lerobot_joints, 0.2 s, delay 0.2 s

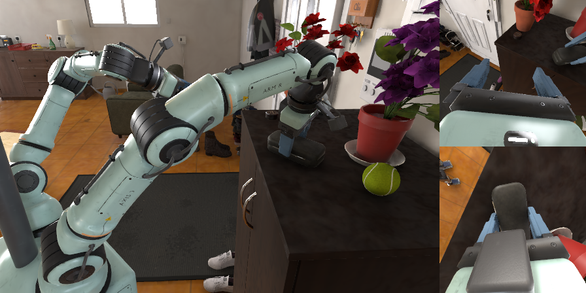R joints 17 19 2 50 -2 88 -110, 461 -381 39, 31 20 -93, 95 -3 31, 64. L joints 1 37 87 101 -100 83 -112, 390 -112 117, 85 -25 -47, -33 -94 -10, 94. Torso joints 340. Camera -100 -636 347, 65 58 -48, 67 -74 1
{"right_j1.pos": 17.4, "right_j2.pos": 19.0, "right_j3.pos": 2.4, "right_j4.pos": 50.3, "right_j5.pos": -2.0, "right_j6.pos": 87.9, "right_j7.pos": -109.7, "right_grip.pos": 68, "left_j1.pos": 1.1, "left_j2.pos": 36.7, "left_j3.pos": 87.3, "left_j4.pos": 100.9, "left_j5.pos": -99.8, "left_j6.pos": 83.0, "left_j7.pos": -111.8, "left_grip.pos": 100, "t1.pos": 339.8}

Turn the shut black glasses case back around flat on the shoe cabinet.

{"right_j1.pos": 17.6, "right_j2.pos": 19.6, "right_j3.pos": 2.6, "right_j4.pos": 49.0, "right_j5.pos": -1.9, "right_j6.pos": 88.9, "right_j7.pos": -110.9, "right_grip.pos": 59, "left_j1.pos": 1.0, "left_j2.pos": 36.7, "left_j3.pos": 87.2, "left_j4.pos": 100.8, "left_j5.pos": -99.9, "left_j6.pos": 83.0, "left_j7.pos": -111.8, "left_grip.pos": 100, "t1.pos": 339.6}
